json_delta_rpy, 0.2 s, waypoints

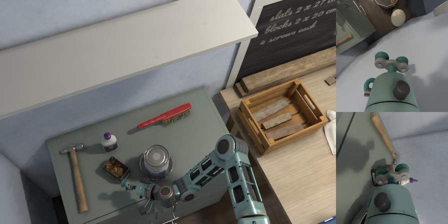R 589 -339 101, 95 5 -30, 30 10 95, 40. L 555 246 571, 0 0 -100, 0 100 0, 40. Camera 315 -31 1530, 15 -43 -89, -92 -39 3

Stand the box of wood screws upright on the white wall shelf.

{"right": {"position": {"x": -5.1, "y": -22.8, "z": -1.2}, "rotation": {"roll": 2.8, "pitch": -1.5, "yaw": -9.5}}, "left": {"position": {"x": 0.0, "y": 0.0, "z": -0.1}}}
